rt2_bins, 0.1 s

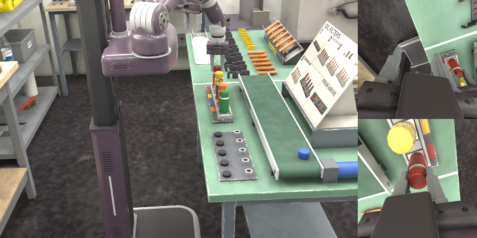R 337 259 978, 0 0 -100, -99 16 0, 33. L 244 476 1111, 0 0 -100, 84 -55 0, 57. Base. Camera 112 -1519 1683, 2 88 -47, 100 -4 -4

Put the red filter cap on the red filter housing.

0 128 128 128 128 128 126 254 128 128 128 128 128 128 101 128 128 128
